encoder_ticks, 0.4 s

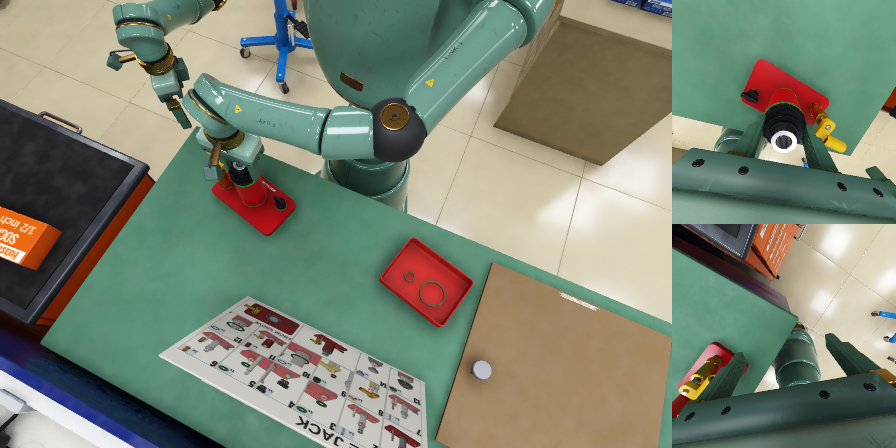R joints 21 35 -14 113 149 164 -10, 390 -310 132, 0 0 -100, -60 -80 0, 110. L joints 80 -2 -90 71 110 -104 -60, 447 -68 154, 0 0 -100, 23 -97 0, 51. Torso joints 459. Base. Camera 660 321 853, -30 -21 -93, -58 81 1
2292,2449,1886,3337,3743,3918,1937,110,2954,2021,1019,2855,3301,868,1362,51,459,0,0,2048

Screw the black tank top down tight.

2292,2450,1886,3339,3742,3919,1938,110,2924,2022,1060,2860,3279,826,1004,42,459,0,0,2048
